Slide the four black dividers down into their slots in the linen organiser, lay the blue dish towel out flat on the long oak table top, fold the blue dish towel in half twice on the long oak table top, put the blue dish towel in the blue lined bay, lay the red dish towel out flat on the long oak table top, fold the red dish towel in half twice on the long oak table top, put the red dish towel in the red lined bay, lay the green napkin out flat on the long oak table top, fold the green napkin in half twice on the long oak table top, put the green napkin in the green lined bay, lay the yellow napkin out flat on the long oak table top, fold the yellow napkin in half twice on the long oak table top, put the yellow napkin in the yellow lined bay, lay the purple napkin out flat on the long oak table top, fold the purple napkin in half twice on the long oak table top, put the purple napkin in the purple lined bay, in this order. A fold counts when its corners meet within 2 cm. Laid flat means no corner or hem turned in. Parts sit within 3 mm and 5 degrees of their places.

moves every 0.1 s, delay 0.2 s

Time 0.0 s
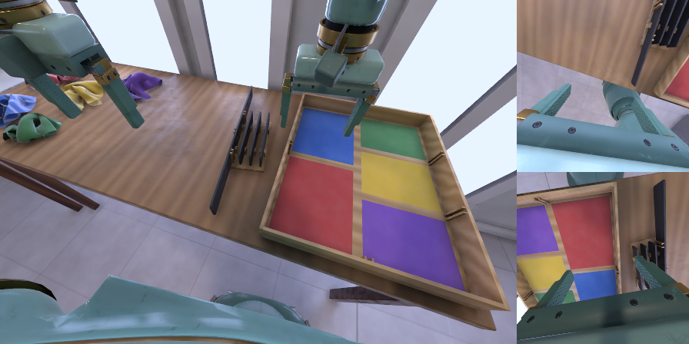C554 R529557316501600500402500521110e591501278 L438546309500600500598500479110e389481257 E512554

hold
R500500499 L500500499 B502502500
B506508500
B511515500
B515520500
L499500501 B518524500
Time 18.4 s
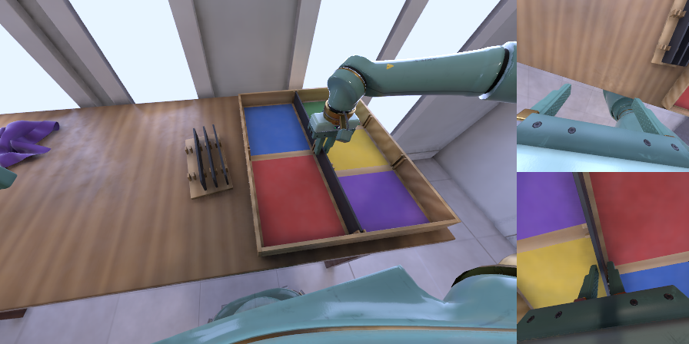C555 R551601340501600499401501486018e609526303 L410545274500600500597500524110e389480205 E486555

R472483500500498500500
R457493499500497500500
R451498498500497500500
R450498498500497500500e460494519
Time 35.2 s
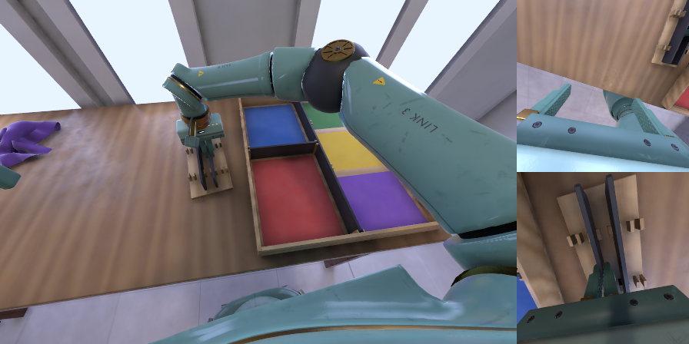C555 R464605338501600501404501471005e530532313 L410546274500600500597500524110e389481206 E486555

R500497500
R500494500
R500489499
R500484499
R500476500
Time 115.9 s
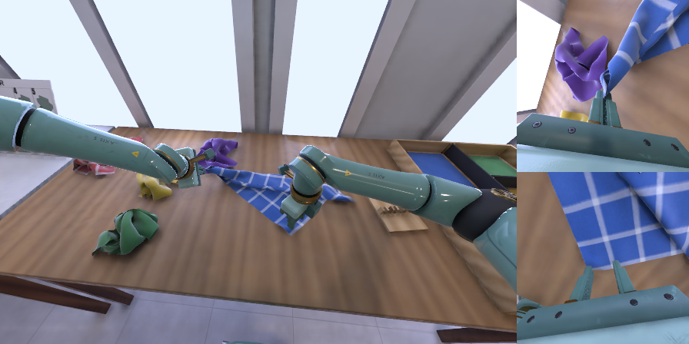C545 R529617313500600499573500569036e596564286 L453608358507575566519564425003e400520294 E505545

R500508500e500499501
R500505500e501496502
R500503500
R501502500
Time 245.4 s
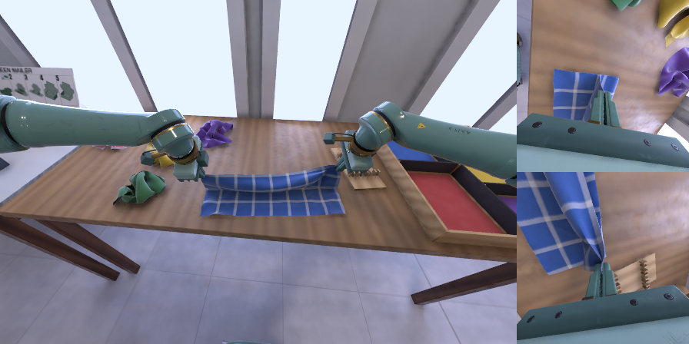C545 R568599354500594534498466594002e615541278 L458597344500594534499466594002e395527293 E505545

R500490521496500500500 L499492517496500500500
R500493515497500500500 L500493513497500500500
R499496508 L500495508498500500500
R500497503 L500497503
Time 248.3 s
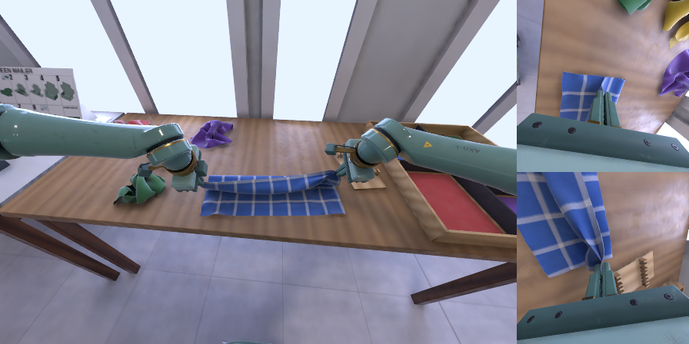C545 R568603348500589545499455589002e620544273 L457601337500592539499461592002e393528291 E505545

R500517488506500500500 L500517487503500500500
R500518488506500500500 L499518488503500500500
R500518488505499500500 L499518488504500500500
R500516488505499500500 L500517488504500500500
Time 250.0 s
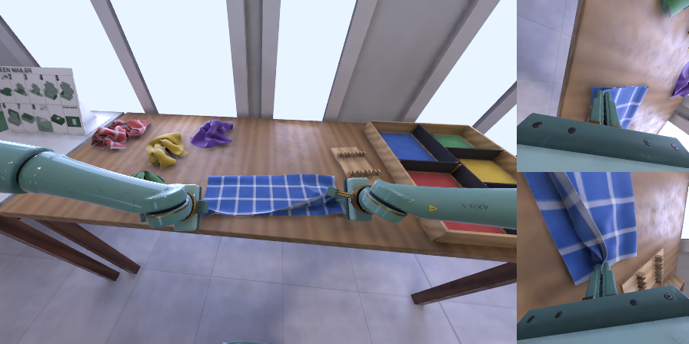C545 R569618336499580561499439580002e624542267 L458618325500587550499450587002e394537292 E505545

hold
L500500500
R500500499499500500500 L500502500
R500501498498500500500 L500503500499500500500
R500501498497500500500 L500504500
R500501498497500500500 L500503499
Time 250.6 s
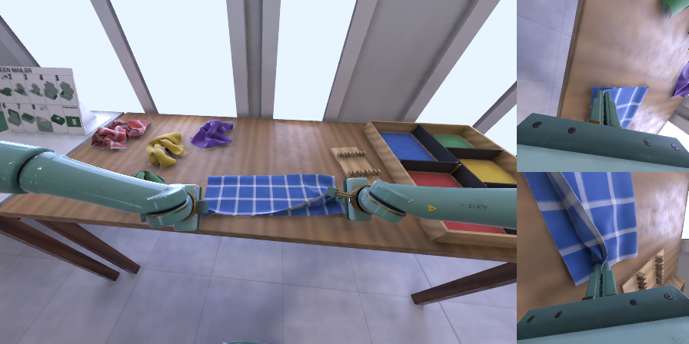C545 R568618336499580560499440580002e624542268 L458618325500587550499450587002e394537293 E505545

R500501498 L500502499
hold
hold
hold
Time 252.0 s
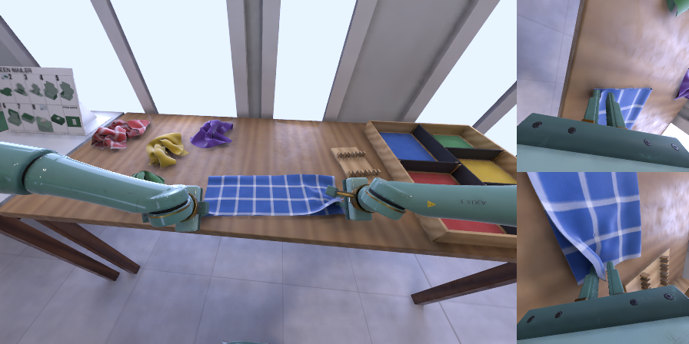C545 R568619335499582557499443582016e624542268 L458620325500588548499452588013e394538293 E505545

R500499493498500500500 L500499497499500500500
R500499490497500500500 L500499496498500500500
R501499489497500500500 L500498497498500500500
R501499489497500500500e501493499 L500498496497500500500
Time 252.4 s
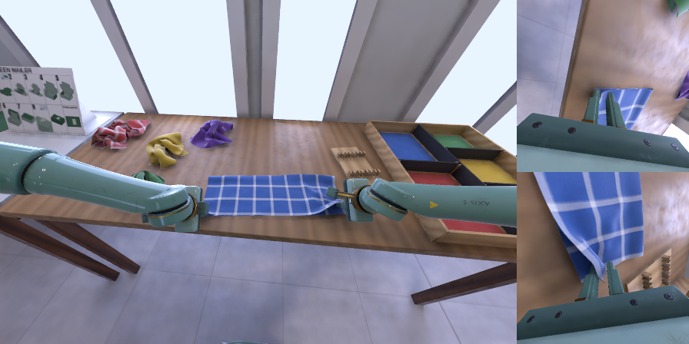C545 R568619333499584555498445584016e624541268 L458620324500588547499453588013e394538293 E505545

R500499489496500500500e500493499 L500498496497500500500
R499498489496500500500 L499499497497500500500
R500498488496500500500 L499499497
R501499488496500499500 L499498497497500500500
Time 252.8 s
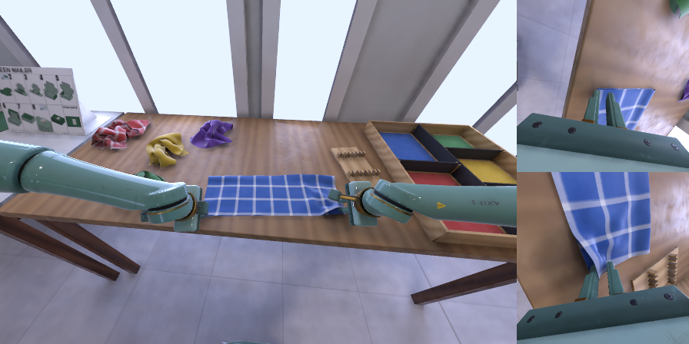C545 R569619329499586550499450586016e625540267 L458619323500590544499456590013e394537293 E505545

R500495490494500499500 L499494497495500500500
R501490492491500500500 L498489497492500500500
R503484494489501500500 L495484499488500500500
R505480495486501500500 L494480500485500500500
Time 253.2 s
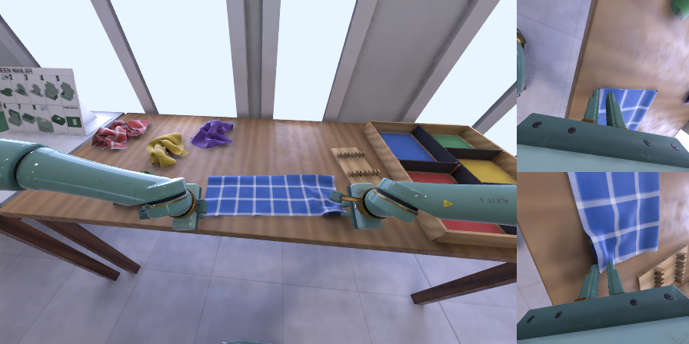C545 R569617324500590543498457590016e626538266 L457618322500593538499462593013e393536292 E505545

R505478497485500500500 L494478500485500500500
R504479498487499500500 L495479500486500500500
R503484497490500500500 L497485500489500499500
R502489498493500500500 L498491500493500500500
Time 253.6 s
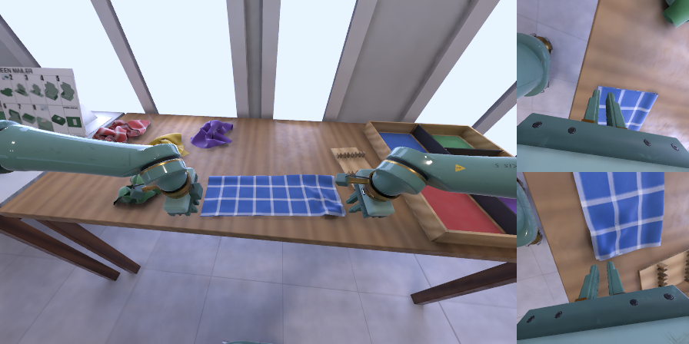C545 R571609322500597525499475597016e625531266 L455609322500598518499482598013e391530290 E505545

R501495499 L499495500497500500500
L500498500499500500500
hold
hold
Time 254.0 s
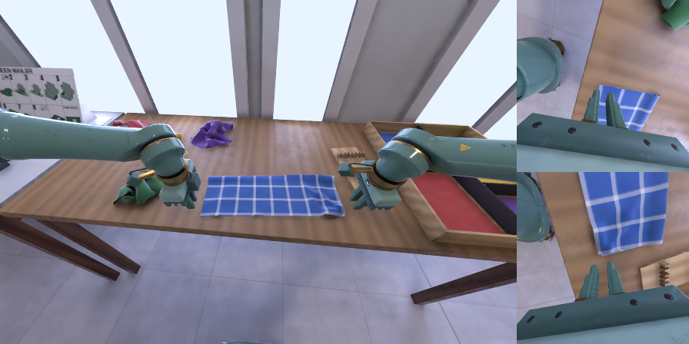C545 R571605321500599517498483599016e624528267 L454606322500600509499491600013e391528290 E505545

hold
hold
L500500498
hold
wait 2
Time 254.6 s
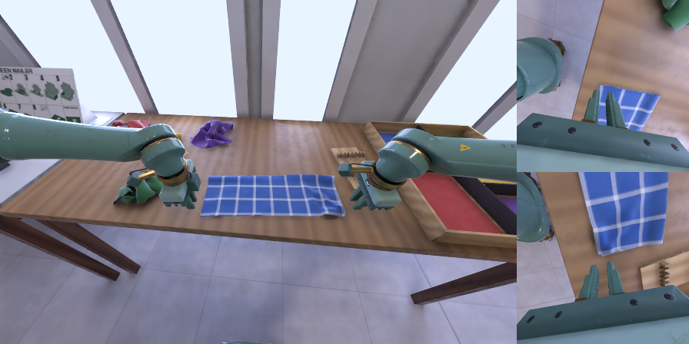C545 R571605321500599517498483599016e624528267 L454606322500600509499491600013e391528290 E505545

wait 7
R496499500499503500516 L502499498500497500519
R491499502499506500500 L506499497500494500500
R484500504499510500500 L511499494500490499500
R478500505498514500500 L515500492500486498500
R475499505498517501500 L517500492500483498500
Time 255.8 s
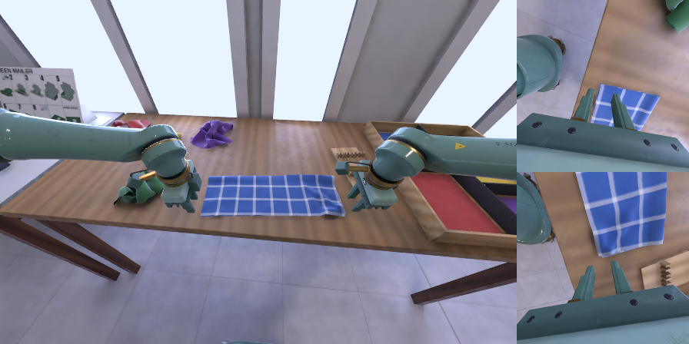C545 R570605322500599516503484599032e622528269 L455606321500600509494491599032e392528290 E505545

R474499505498518501500 L519499492500482499500
R474500505498517501500 L520499490500482499500
R474499506498517501500 L520499490500482498500
R473499507498518501500 L519500490500482498500e515501510
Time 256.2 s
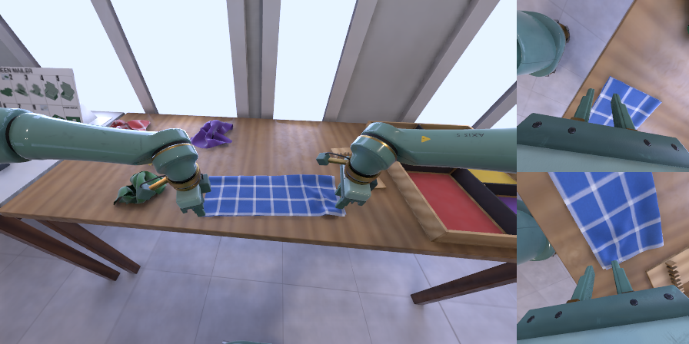C545 R559605324503599512527488596032e614528277 L463606318500600508470492595032e397529294 E505545

R472500507498518501500e474501518 L520499490500483498500e516501510
R472501507498517501500 L520499491500483499500
R472499507499517501500 L519499490500482499500
R472500506498517501500 L518500490500482498500
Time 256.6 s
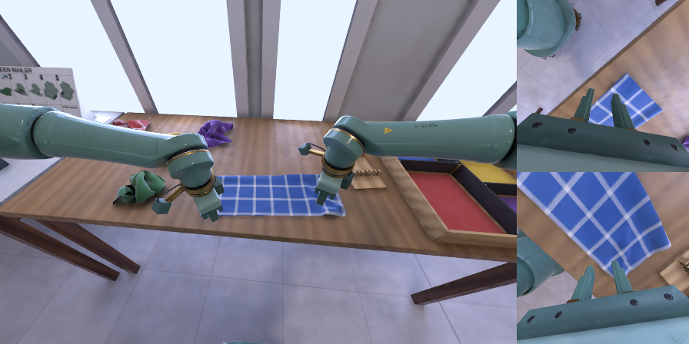C545 R547605327505600507552491585032e604529285 L471605313500600508446493584032e403530298 E505545

R472500507498518501500 L519499491500482498500
R472499507499518501500 L520500491499482498500
R473500506499517501500 L520500490500482498500
R473500506498517501500 L519500490500482499500
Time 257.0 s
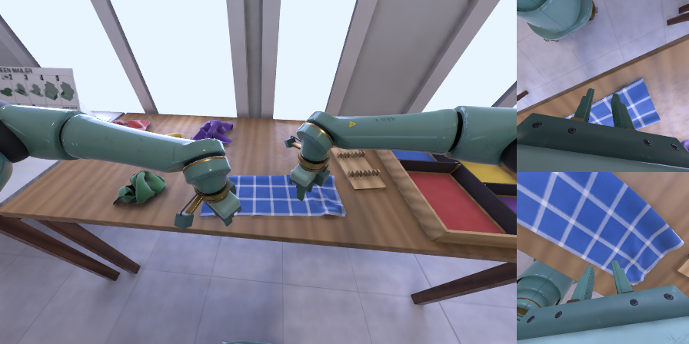C545 R535605330505600503572495569032e592531292 L480605310500600508425494566032e410532302 E505545

R473499506498517501500 L519500491500483499500
R472500506498517501500 L519500491500483498500
R471500506498518501500 L520499490500482498500
R472499507498518501500 L520499491500482498500
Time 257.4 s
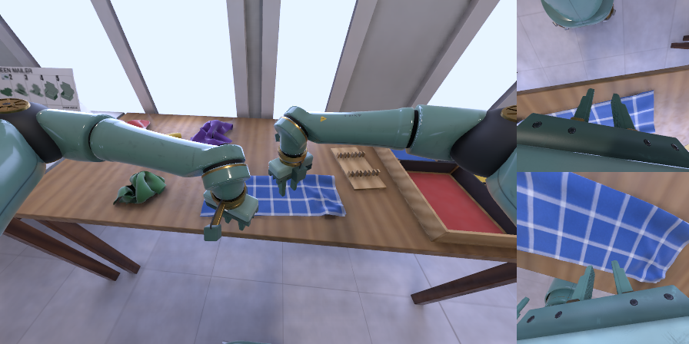C545 R523605333504600499588497547032e580534296 L488606306499600508410496543032e418536305 E505545

R473500507499517501500 L519499491500482498500
R473500506499517501500 L518499491500483499500
R474499505499516501500 L517500491500485499500
R481499504499511500500 L513500492500488499500
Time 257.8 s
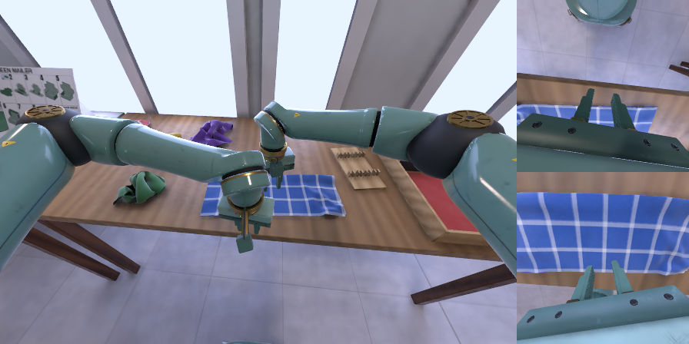C545 R511606336502600494598500522032e568537298 L497605302500600507401499516032e426539307 E505545

R488499502499507500500 L508499495500492499500
R494499501
hold
hold
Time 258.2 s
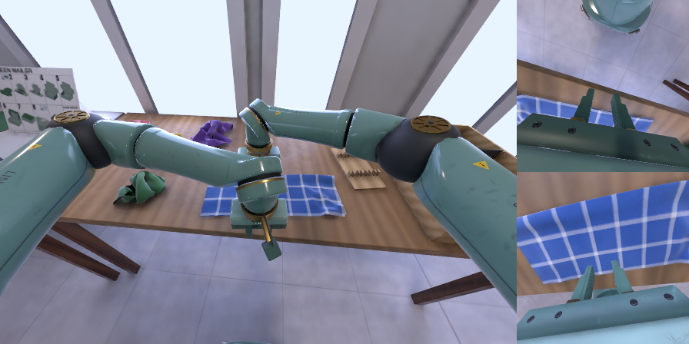C545 R502605338500600492600500504032e558538298 L503605299500600507400500498032e432541308 E505545

hold
B501502500
B503507500
B507515500
B511522501
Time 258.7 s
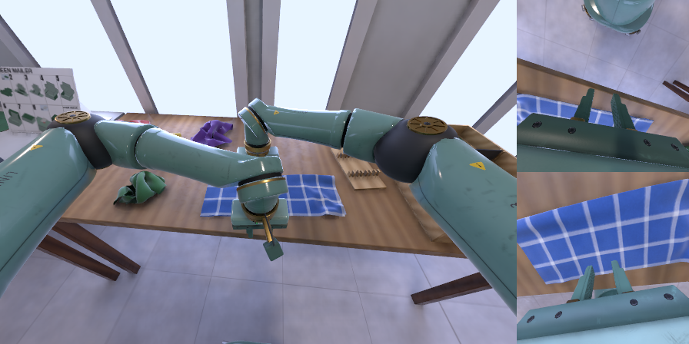C545 R502605339500600492600500503032e557539298 L503605299500600507400500498032e432541308 E505545

B514529501
B516534501
B518538500
B520541500
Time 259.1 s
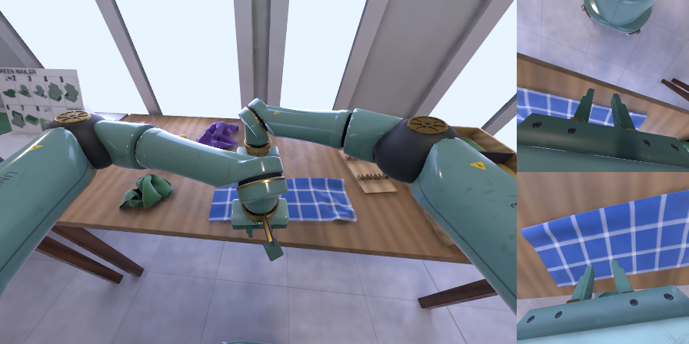C545 R502605339500600492600501503032e557539298 L503605299500600507400500498032e432541308 E505545

B520541501
B519540501
B518538501
B516534501
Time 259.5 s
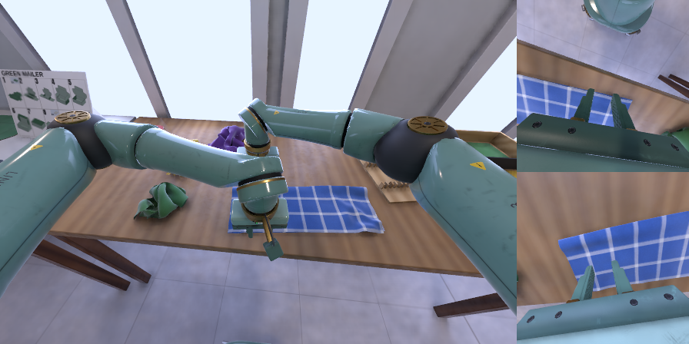C545 R502605338500600492600500503032e558538298 L503605299500600507400500498032e432541308 E505545

B514528501
B511522500
B507515500
hold
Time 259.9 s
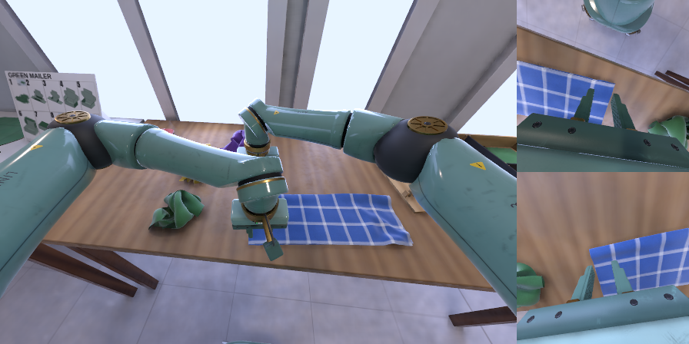C545 R502605338500600492600500503032e558538298 L503605299500600507400500498032e433541308 E505545

hold
hold
hold
hold
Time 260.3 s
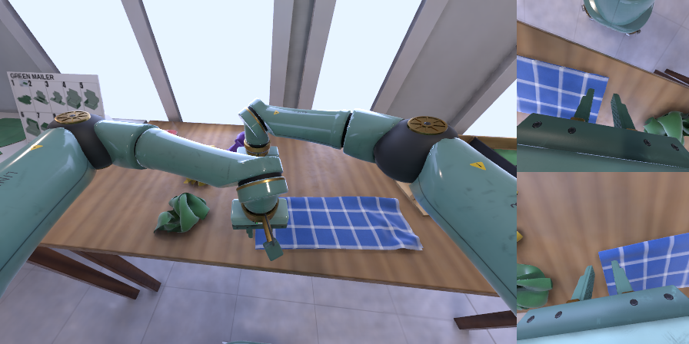C545 R502605339500600492600500503032e557538298 L503605299500600507400500498032e432541308 E505545

R501502500 L500502499
R502505499 L502505499
R502510499501501500500 L502509500499500500500
R502513500 L502512499
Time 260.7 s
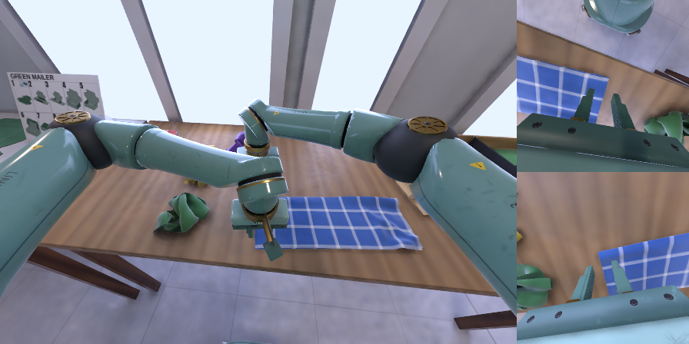C545 R502606339500600492600500503032e558539298 L503606299500600507400500498032e432542308 E505545

R502515499501500500500 L502514499
R503515499502500500500 L501514500499500500500
R503511499 L501511500
R501507499 L502507500
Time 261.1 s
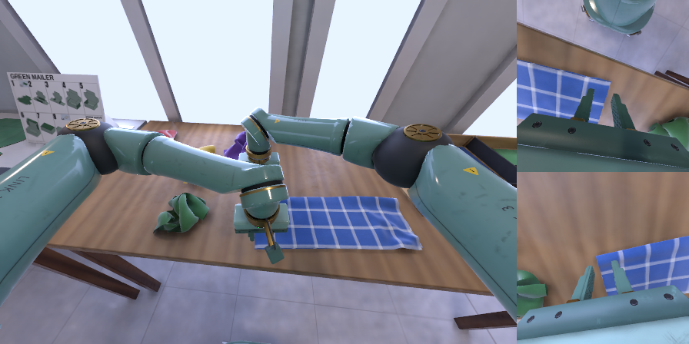C545 R503611338500600493600500503032e558542298 L504611299500600506400500498032e433545308 E505545

hold
hold
hold
R500500500
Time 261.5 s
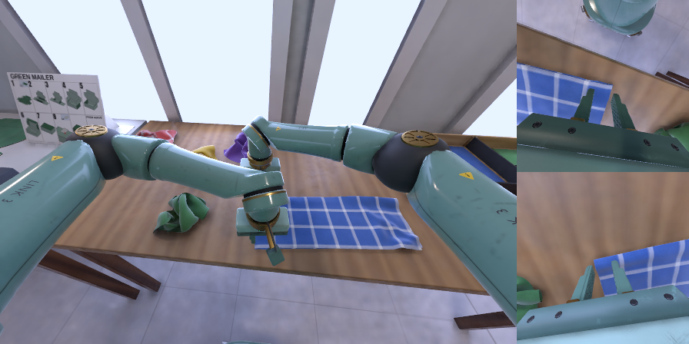C545 R503615338500600494600500502032e559544298 L504615299500600505400500498032e434547308 E505545

hold
R500501498 L500502499
R501503497 L501505499
R502508496 L502509499501500500500
R503512496499501500500 L503512500
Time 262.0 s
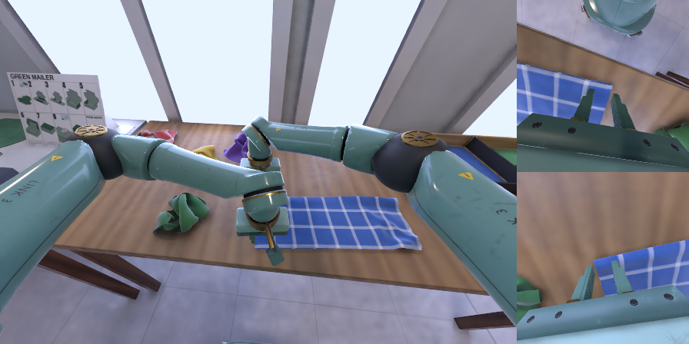C545 R503615338500600494600500503032e559544298 L504615299500600505400500498032e434548308 E505545

R502512496 L502512499501500500500
R501510497499500500500 L501510499
R501507498 L501507499
R500506499 L501505499
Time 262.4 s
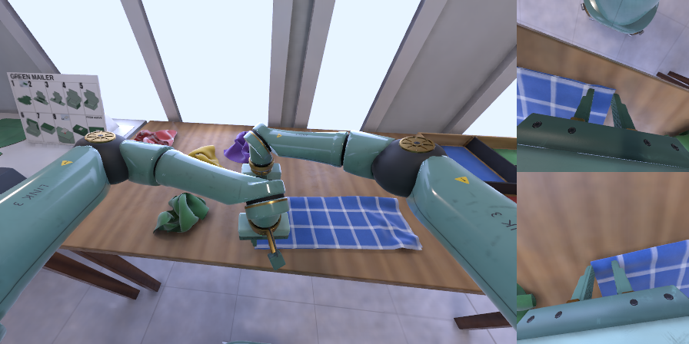C545 R504620337500600493600500502032e560547298 L505620299500600506400500497032e435551308 E505545

R500504500 L500504499
R500502500 L500502500
hold
L500502500
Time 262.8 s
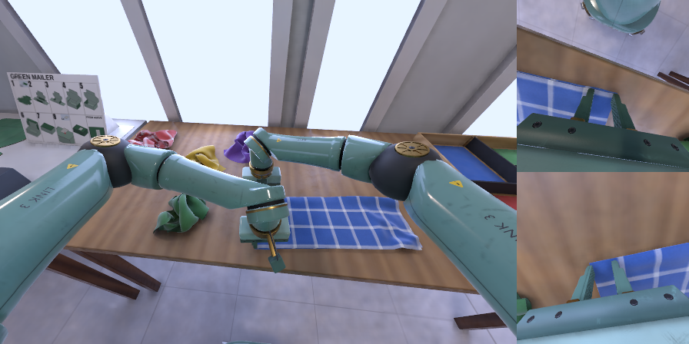C545 R504623337500600493600500502032e560549298 L506622299500600507400500498032e436552308 E505545

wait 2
R501501499500500500497 L500502500501500500497
hold
R500501500500500500497 L499502500500500500497
hold
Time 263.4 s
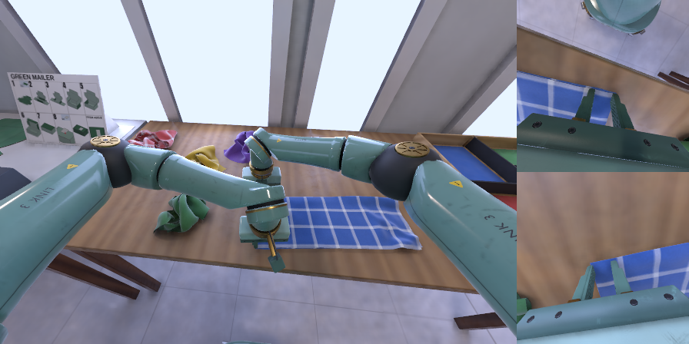C545 R504623337500600493600501502029e560549298 L506622299500600507400500498029e436552308 E505545

R500501500500500500497 L499502500500500501497
hold
R501501500500500499497 L500502500500500500497
hold
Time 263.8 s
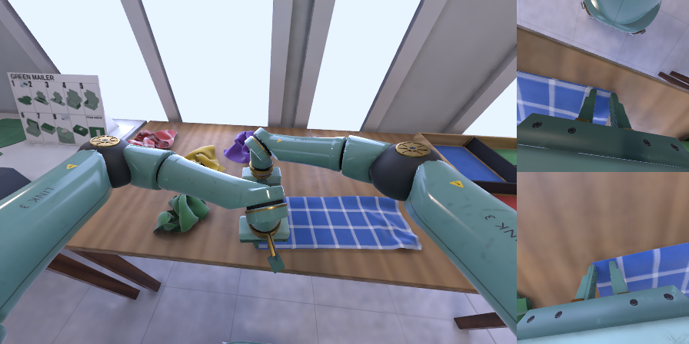C545 R504623337499600493600501502023e560549298 L506622299500600507400500498024e436552308 E505545

R501501500500500500497 L499502500500500500497
hold
R501501500500500500497 L500502500500500501497
hold
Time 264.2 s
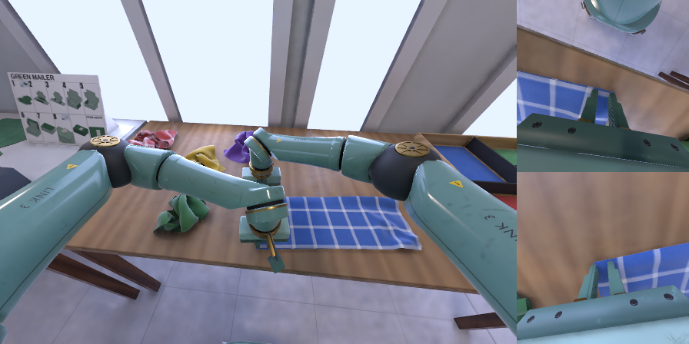C545 R504623337499600493600501502018e560549298 L506622299501600507400501498019e436552308 E505545

R500501499500500499497 L499502500500500500497
hold
R501501500500500500497 L499502500500500500497
hold
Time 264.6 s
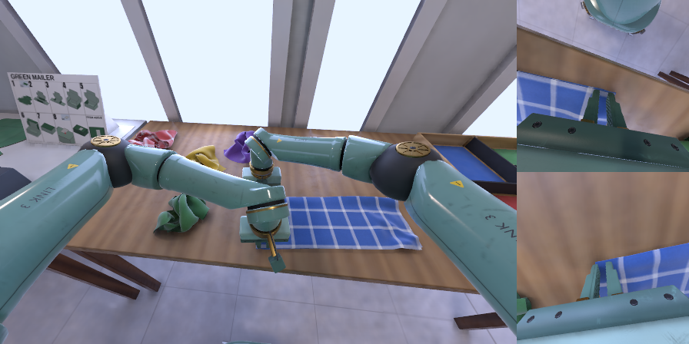C545 R504623337500600493600501502013e560549298 L506622299500600507400500498014e436552308 E505545

R501501500499500500497 L499502500500500501497
hold
R500501499500500500497 L499502500500500500497
hold
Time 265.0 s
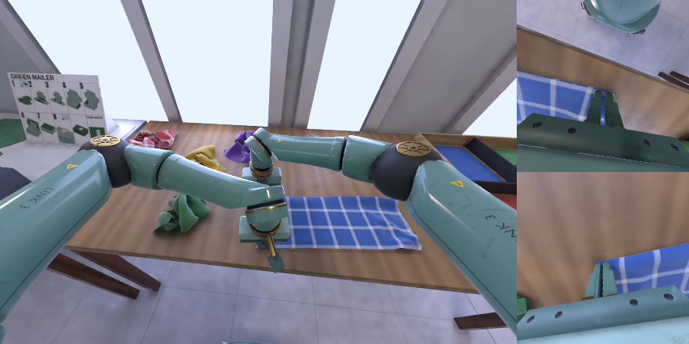C545 R504623337499600493600501502003e560549298 L506622299500600507400500498008e436552308 E505545

hold
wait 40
R501499500 L500500499
R501497499 L500499499
R500495499501501500500 L500496500499500500500
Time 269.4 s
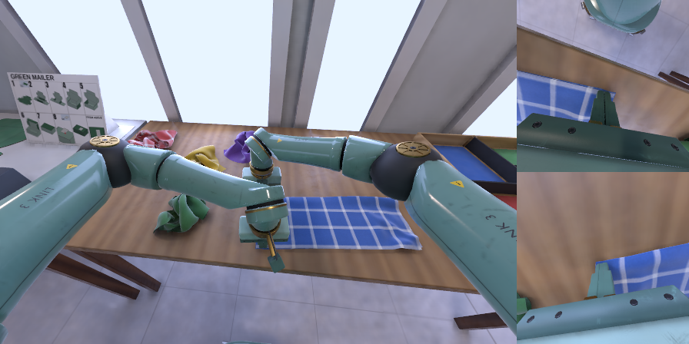C545 R504623337499600493600501503000e560549298 L506622299500600507400501498000e435552308 E505545

R500493499 L500493500
R500494499501500500500 L500494500
R499496500 L500496499
R499498500 L500498499499500500500
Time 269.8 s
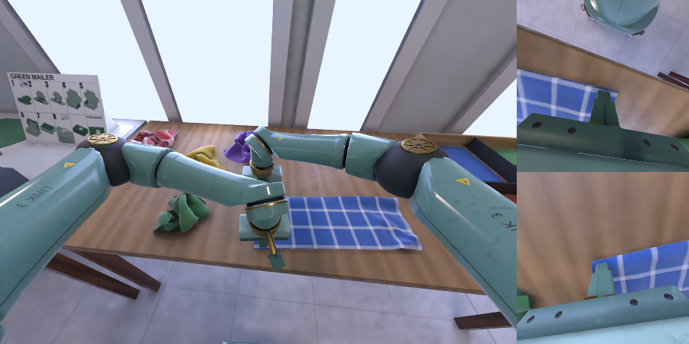C545 R505620336499600494600501502000e561547298 L506620299500600506400501498000e435551308 E505545

hold
hold
R500500499500500500540 L500500500500500500540
hold
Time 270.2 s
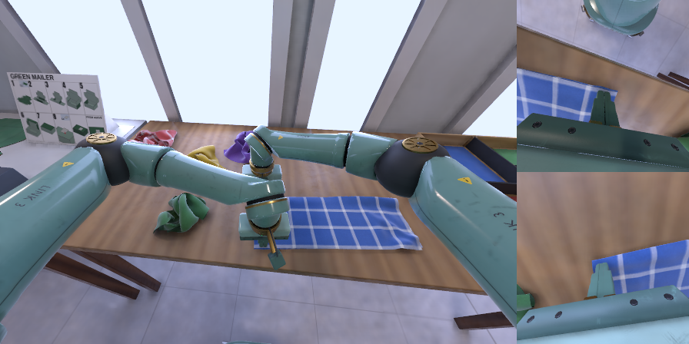C545 R504620336499600494600501502000e562547298 L506620299500600505400501498000e435551308 E505545

hold
hold
hold
hold
